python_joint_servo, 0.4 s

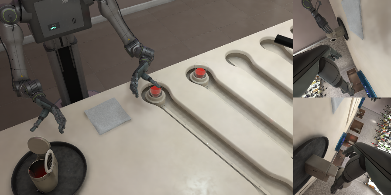R joints 19 12 116 8 -54 -76, 739 -306 165, 83 -51 -23, 52 85 -2, 114, tips 17 -13 146, 25 124 148, 5 124 149, -15 125 145, -33 120 124. L joints 20 21 108 56 -50 -107, 745 238 163, 98 0 -21, 0 100 0, 114, tips 18 13 147, 25 -122 149, 4 -125 150, -15 -125 145, -32 -119 124. Torso joints 825. Camera 1661 -295 1251, -59 34 -73, 50 87 0
right.servo_j([0.328, 0.204, 2.020, 0.135, -0.951, -1.332])
right.gripper.move(0.114)
right.move_thumb(0.017, -0.013, 0.146)
right.move_index(0.025, 0.124, 0.148)
right.move_middle(0.005, 0.124, 0.149)
right.move_ring(-0.015, 0.125, 0.145)
right.move_little(-0.033, 0.120, 0.124)
left.servo_j([0.354, 0.363, 1.884, 0.979, -0.876, -1.874])
left.gripper.move(0.114)
left.move_thumb(0.018, 0.013, 0.147)
left.move_index(0.025, -0.122, 0.149)
left.move_middle(0.004, -0.125, 0.150)
left.move_ring(-0.015, -0.125, 0.145)
left.move_little(-0.032, -0.119, 0.124)
torso.move(0.825)

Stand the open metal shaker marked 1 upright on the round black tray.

right.servo_j([0.332, 0.199, 2.037, 0.127, -0.971, -1.329])
right.move_thumb(0.017, -0.013, 0.147)
right.move_index(0.025, 0.125, 0.148)
right.move_ring(-0.014, 0.124, 0.145)
right.move_little(-0.034, 0.123, 0.122)
left.servo_j([0.353, 0.363, 1.884, 0.979, -0.877, -1.873])
left.move_index(0.025, -0.125, 0.149)
left.move_little(-0.033, -0.123, 0.122)
